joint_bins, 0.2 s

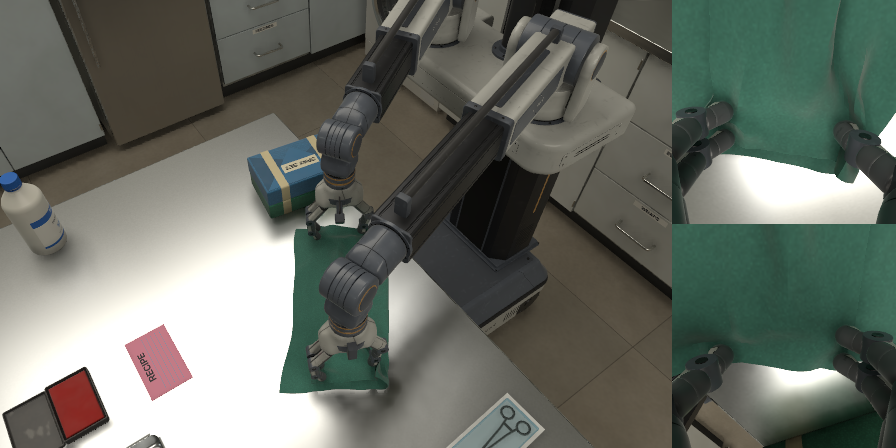R joints -31 88 151 0 -87 62, 541 124 897, 1 0 -100, 86 -51 0, 75, tips 0 -47 145, 12 45 146, -12 45 146. L joints 18 88 264 0 -88 -42, 702 381 897, 0 0 -100, -92 40 0, 74, tips 0 46 145, 12 -45 146, -12 -45 145. Torso joints 655. Camera 963 734 1810, -36 -53 -77, -82 57 0

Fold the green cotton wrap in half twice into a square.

128 128 129 129 128 128 99 128 136 127 128 122 127 128 122 127 128 128 129 128 128 128 98 128 120 127 128 134 127 128 134 127 128
